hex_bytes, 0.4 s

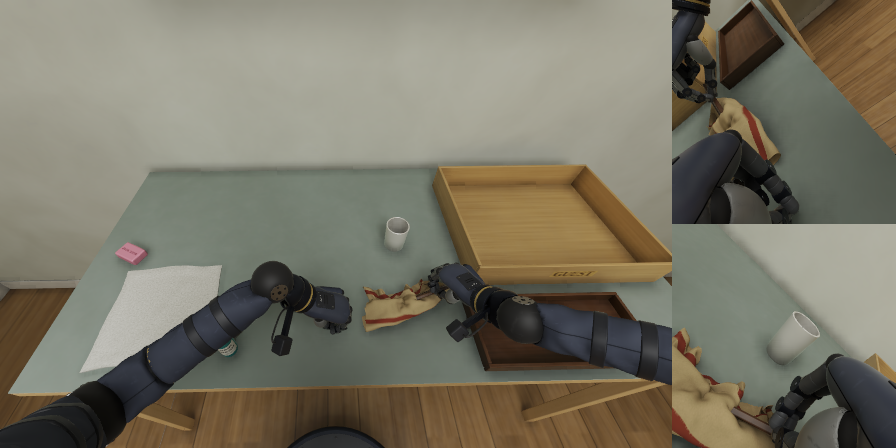R 238 618 331, -9 97 24, -33 -26 91, 0, tips 13 45 121, 21 53 122, 7 56 123, -10 43 56, -22 42 51. L -6 640 248, 0 100 0, -100 0 -6, 0, tips 8 -44 121, 18 -46 122, 6 -44 73, -10 -40 65, -21 -39 59. Base. Head 0 49. Camera 674, 0 75 66, 100 0 0

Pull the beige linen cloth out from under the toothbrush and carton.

800800800800800800FFF80080080080080080080080080080080080080080080072859F73E800800800DD380185C7FF7F27A37FE800800800800800800800800800800800800800800
